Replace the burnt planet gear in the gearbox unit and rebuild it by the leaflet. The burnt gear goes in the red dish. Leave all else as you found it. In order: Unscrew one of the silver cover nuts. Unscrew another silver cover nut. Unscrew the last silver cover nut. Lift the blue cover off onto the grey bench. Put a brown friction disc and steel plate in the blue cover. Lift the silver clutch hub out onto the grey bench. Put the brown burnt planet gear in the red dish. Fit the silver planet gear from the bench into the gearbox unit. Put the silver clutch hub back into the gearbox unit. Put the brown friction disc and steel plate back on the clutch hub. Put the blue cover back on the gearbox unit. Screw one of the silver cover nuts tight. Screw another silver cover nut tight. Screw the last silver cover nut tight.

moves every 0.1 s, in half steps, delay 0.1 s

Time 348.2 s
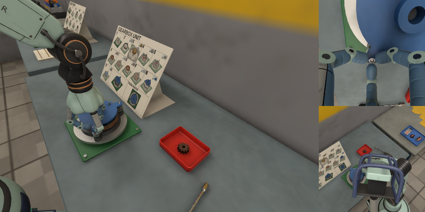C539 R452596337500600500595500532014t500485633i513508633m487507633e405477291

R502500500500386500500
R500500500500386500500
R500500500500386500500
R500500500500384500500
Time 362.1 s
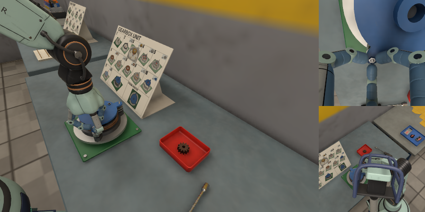C539 R452596337501600500596499529014t500485632i513508633m487507632e405478291

R500498500498384500500
R500500502500384502500
R500500502500386502500
R500500500500386500500
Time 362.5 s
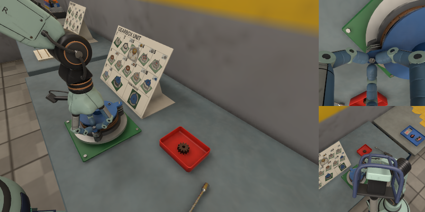C539 R453596337500600500540500592014t500485632i513508633m487507632e405478291

R500500500500384500500
R500500500500384500500
R500500500500384500500
R500500500500384500500
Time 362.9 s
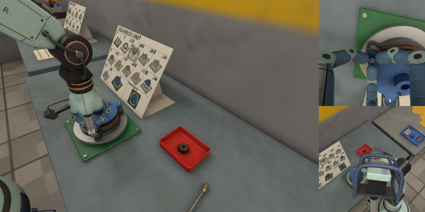C539 R453596338500600500456500590014t500485632i513508633m487507632e405478291

R500500500500388500500
R500500500500388500500
R500500500500390500500
R500500500500424500500
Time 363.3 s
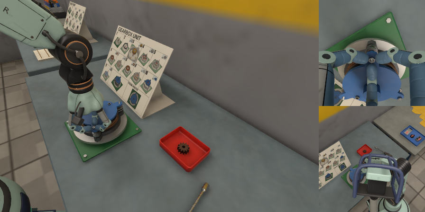C539 R453596338499600500403499526014t500485632i513508633m487507632e405478291

R500500500500470500500
hold
hold
Rt500504500i497498500m503498500
R498500500500504500500t500505500i496497500m504498500
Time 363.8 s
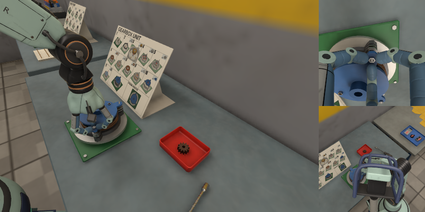C539 R453596338499600500400499502014t500485632i513508633m487507632e405478291

R498500500500516500500t500505500
R498498500500532500500t500505500i496497500m504498500
R498500500500562500500t500499500i495498500m504498500
R498500500500590500500i499500500m504497500
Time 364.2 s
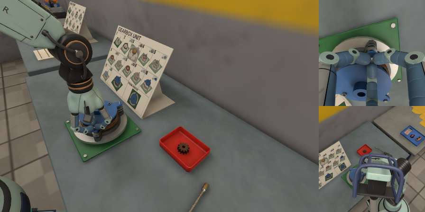C539 R453596338499600500401499515006t500489633i510505633m491505632e405478291

R500502498500600500500t500504497i496498497m504498497
R500504498500604500500t500511493i489494490m511494490
R500502498500604500500t500516489i482490483m518490482
R500502500500604500500t500517488i481488481m520489480
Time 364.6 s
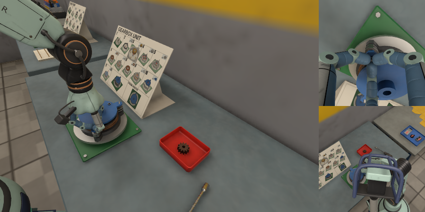C539 R453596338500600500436500576005t500489633i508505633m491505633e405478291

R498502500500604500500
R498502500500602500500
R498502500500606500500
R498502500500606500500
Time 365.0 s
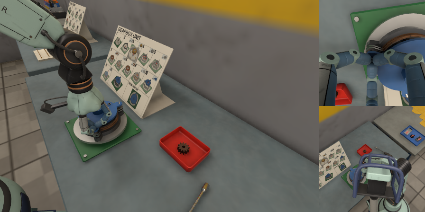C539 R453596338500600500508500600004t500490633i508506633m491505633e405478291

R498502500500604500500
R498502498500604500500
R498502498500604500500
R498502498500604500500
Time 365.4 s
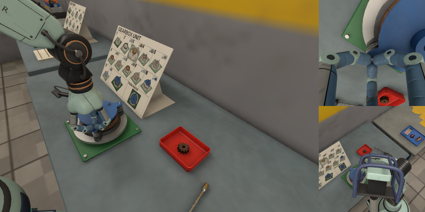C539 R453596337501600500577500564004t500490633i508506633m491506633e405478291

R498502498500606500500
R498502498500604500500
R498502500500604500500
R498502500500606500500
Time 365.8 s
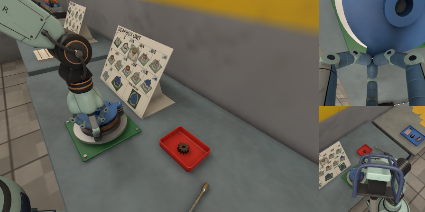C539 R452596338500600499600500492004t500491633i508507633m491506633e405478291

R498502500500602500500
R498502498500604500500
R498502498500604500500
R498502498500604500500
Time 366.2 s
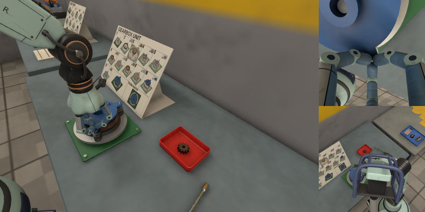C539 R452596338500600500564500423004t500490633i508506633m491506633e405478291

R498502498500604500500
R496502499500606500500
R496502499498604500500
R496502499498596500500
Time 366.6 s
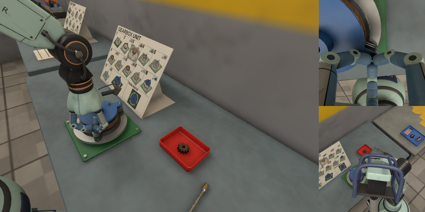C539 R452596338500600500490500400004t500490633i508506633m491506633e405478291

R496502499500560500500
R496502499500522500500
Rt500516487i481486480m521489480
R500500500500500500500
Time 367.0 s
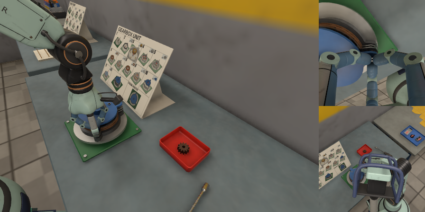C539 R453596338500600500447500415004t500490633i508506633m491506633e405478291

hold
hold
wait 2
Rt500514488i482487482m519490482
R498496500500496500500t500507495i491494493m510495493
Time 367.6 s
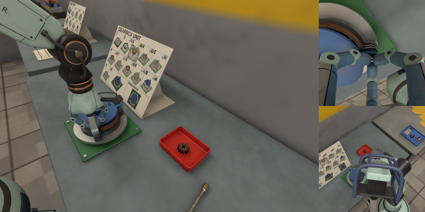C539 R453596338500600500447500415004t500490633i508506633m491506633e405478291

R498484502500474500500t500499500i501500500m499500500
R501472504500450500500t500497500i502501500m498501500
R502468510500424500500t500492501i507504501m492504501
R505472517500404500500t500491500i508504500m492504500
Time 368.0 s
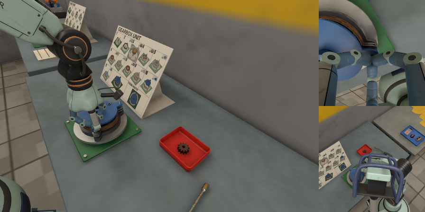C539 R453593338500600500464500407003t500490632i508505632m492505632e403477290

R507478523500398500500t500494500
R503482526500398500500
R503486528500396500500
R504490530500396500500
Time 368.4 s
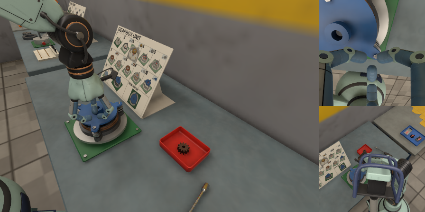C539 R453588343500600500538500407020t500482633i515509633m485509632e404477290

R504492532500394500500
R504494534500396500500
R503494534500396500500
R502496532500398500500
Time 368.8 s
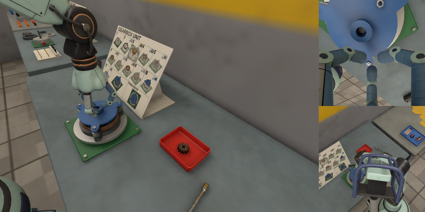C539 R454586349501600500592499462021t500482633i516509633m484509632e406478293

R504496534500396500500
R506498533500394502500
R504500534500396502500
R504502534500396500500
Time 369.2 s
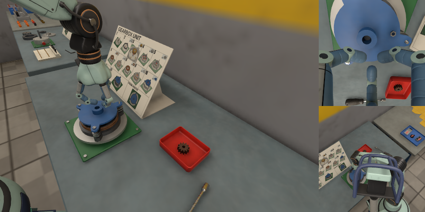C539 R455585356501600500596499528021t500482633i516509633m484509632e409479297

R506504531502396500500
R506508531502398500500
R504512532500396500500
R504516530500396500500
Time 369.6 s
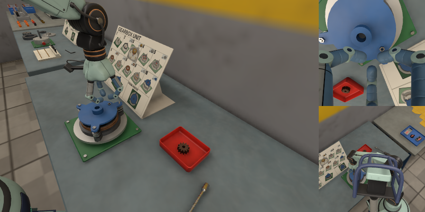C539 R457586364500600501539499592021t500482633i516509633m484509632e412481302

R502520522500402500500
R500522512500412500500
R501514506502448500500
R500506502502480500500
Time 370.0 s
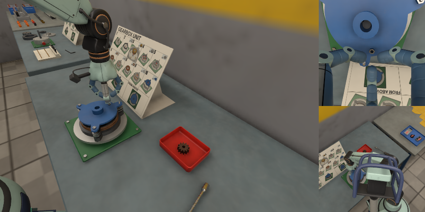C539 R457590369500600500468500595021t500482633i516509633m484509632e415483307

hold
hold
R498514498
R495528497
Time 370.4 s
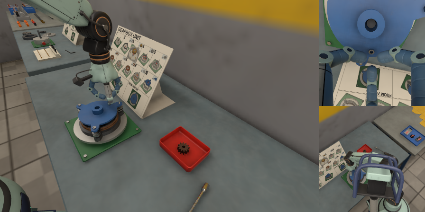C539 R458591369500600501460499591021t500482633i516509633m484509632e416483307

R498528498
R500520500
R500512498
hold
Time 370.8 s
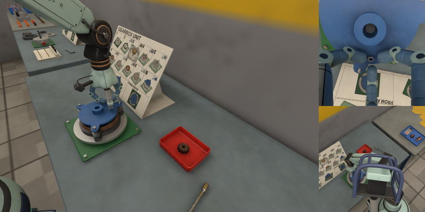C539 R457596369500600501460499592021t500482633i516509633m484509632e417484309

R500500500
hold
Rt500506500i496497500m504498500
hold
Rt500506500i496497500m504498500
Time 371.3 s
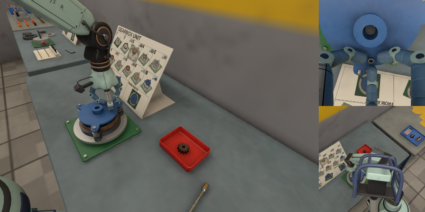C539 R457596369500600501460499592019t500483633i515509633m485509632e417484309

Rt500505500i496498500m504497500
Rt500505500i496498500m504497500
Rt500505500i496498500m504497500
Rt500503500i498499500m502499500
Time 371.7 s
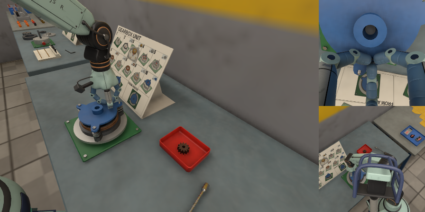C539 R457596369500600501460499592006t500491633i510506633m490506633e417484309

Rt500502498i497498498m503499498
R500500500t500503497i495497496m505497496
R500492500500494500500
R500484500500484500500
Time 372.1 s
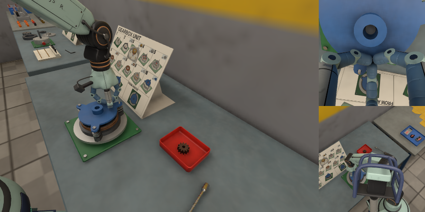C539 R457596369500600501459499591005t500492633i510505633m490506633e417484309

R506482501500452500500
R511486504498422500500
R515492505500408500500
R519496504500406500500
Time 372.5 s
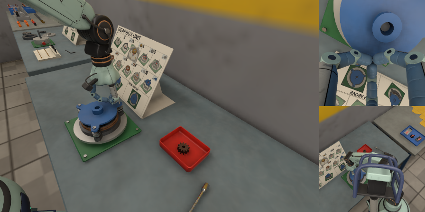C539 R459592369500600500426499567005t500491633i510505633m490505633e417484308

R519498504500404500500
R520500506500404498500
R519502504500406498500
R517504505500406500500
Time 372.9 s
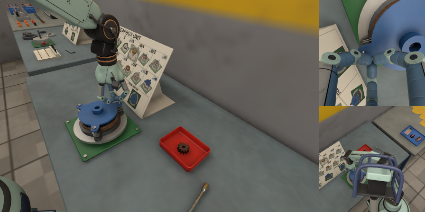C539 R463592370500600500400500501005t500491633i510505633m490505633e418485310

R515508503500408500500
R513510504500414500500
R509506502502448500500
R502502500502482500500
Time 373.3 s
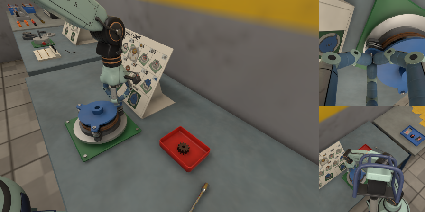C539 R466594371499600500419499441005t500491633i510505633m490505633e421487312

hold
hold
R500500502
R502502502
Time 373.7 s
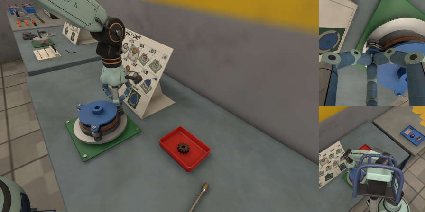C539 R466594371500600500421500438005t500491633i510505633m490505633e421486311

R500504500
R500506500500508500500
R500506500500548500500
R500506500498592500500
